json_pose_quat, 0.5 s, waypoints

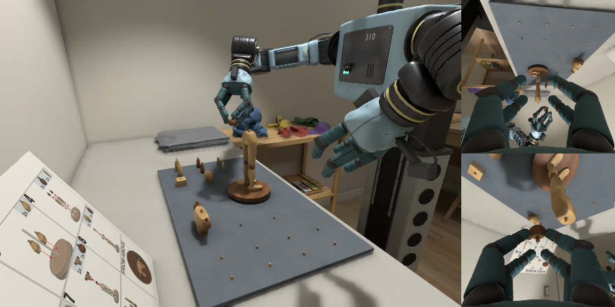R 502 17 1029, 29 51 -81, -88 48 0, 21, tips 19 -19 131, 19 18 131, -19 12 129, -19 -11 129. L 382 320 1005, 16 -65 -74, 97 24 0, 34, tips 19 25 131, 19 -26 132, -19 -25 131, -19 25 131. Base. Camera 634 685 1165, -18 -93 -34, -98 19 -2
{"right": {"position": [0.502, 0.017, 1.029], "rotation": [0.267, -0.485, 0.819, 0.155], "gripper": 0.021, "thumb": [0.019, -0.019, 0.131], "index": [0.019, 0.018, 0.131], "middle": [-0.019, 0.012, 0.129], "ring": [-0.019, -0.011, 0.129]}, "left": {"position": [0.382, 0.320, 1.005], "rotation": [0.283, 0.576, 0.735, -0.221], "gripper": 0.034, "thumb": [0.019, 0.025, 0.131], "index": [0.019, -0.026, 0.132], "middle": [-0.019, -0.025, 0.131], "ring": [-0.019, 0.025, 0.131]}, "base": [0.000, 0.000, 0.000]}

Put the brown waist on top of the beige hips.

{"right": {"position": [0.456, 0.039, 1.028], "rotation": [0.252, -0.543, 0.782, 0.176], "gripper": 0.006, "thumb": [0.019, -0.014, 0.129], "index": [0.019, 0.009, 0.128], "middle": [-0.019, 0.010, 0.128], "ring": [-0.019, -0.009, 0.128]}, "left": {"rotation": [0.283, 0.576, 0.735, -0.220], "ring": [-0.019, 0.024, 0.131]}}
